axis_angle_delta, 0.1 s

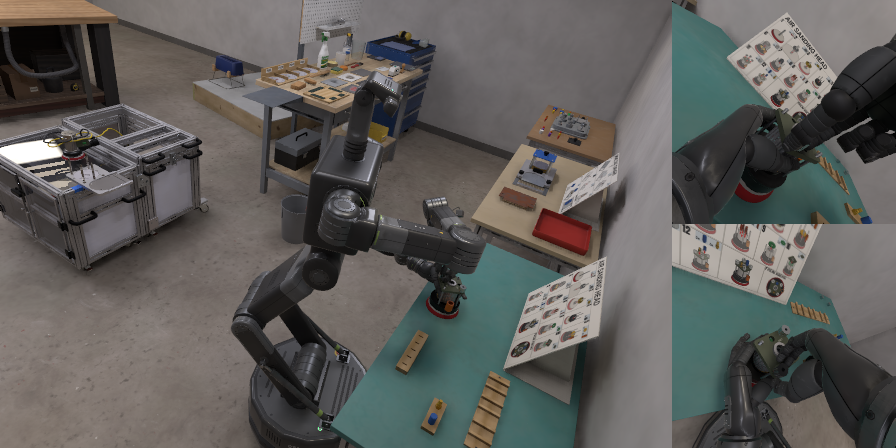R 354 45 945, 0 0 -100, 64 -77 0, 26, tips 15 26 124, 24 67 125, 6 68 125, -10 40 66, -22 39 60. L 388 16 895, 33 -94 -9, -94 -33 1, 50, tips 15 -19 128, 27 -87 127, 3 -80 131, -13 -118 118, -30 -109 99. Base. Camera 105 -1127 1840, -9 82 -56, 97 21 14

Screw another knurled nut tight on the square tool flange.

right position: 0.0 0.0 0.0; rotation: 0.00 0.00 1.00 28.0; gripper: 2.6; thumb: 0.0 0.0 0.0; index: 0.0 0.0 0.0; middle: 0.0 0.0 0.0; ring: 0.0 0.0 0.0; little: 0.0 0.0 -0.1
left position: 0.0 0.0 0.0; rotation: 0.62 -0.78 -0.09 0.4; gripper: 3.5; thumb: 0.1 -3.0 -0.5; index: -0.2 1.9 0.0; middle: 0.0 0.9 -0.2; ring: 0.0 0.0 0.0; little: -0.1 -0.1 -0.1
base: 0.0 0.0 0.0
